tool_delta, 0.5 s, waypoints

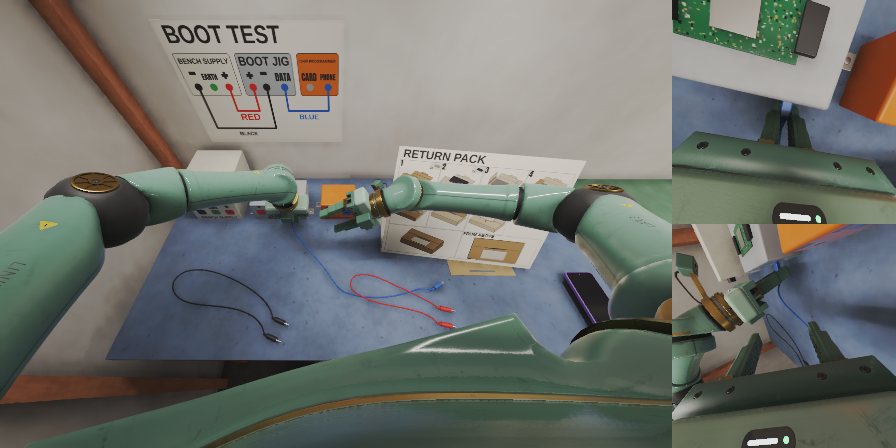R -12 486 349, -86 50 -1, 50 86 0, 65. L -132 566 416, -1 97 25, 100 1 1, 12. Base. Head -13 55. Camera 602, 0 82 57, 100 0 0

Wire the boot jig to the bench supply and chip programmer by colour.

R501500500 L507500501500501500488 B500500500
